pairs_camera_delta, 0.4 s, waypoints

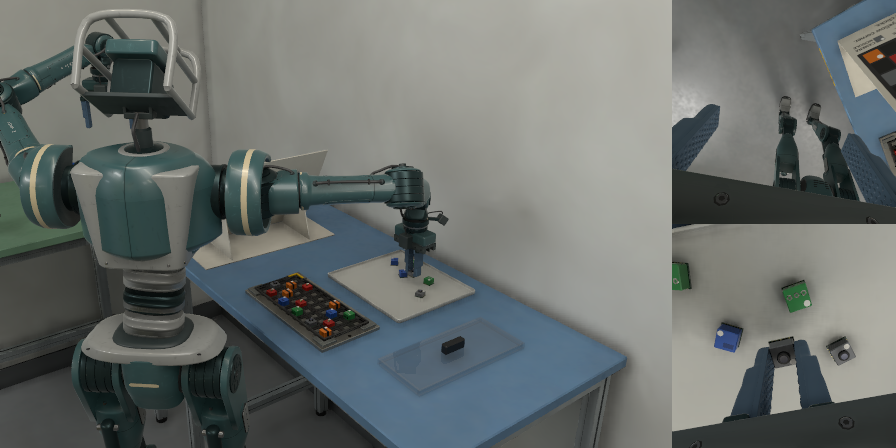R 208 123 1889, 0 92 39, 63 31 -71, 20. L -607 -270 1891, 0 92 40, 100 3 -7, 110. Base. Camera 910, 0 -92 -40

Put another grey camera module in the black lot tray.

R: position x=-53 y=-2 z=-23 rotation rx=+0.3 ry=-40.2 rz=-17.2 grip=-4 | L: position x=+0 y=+0 z=+0 | base forward=+0 left=+0 turn_left=+0.0
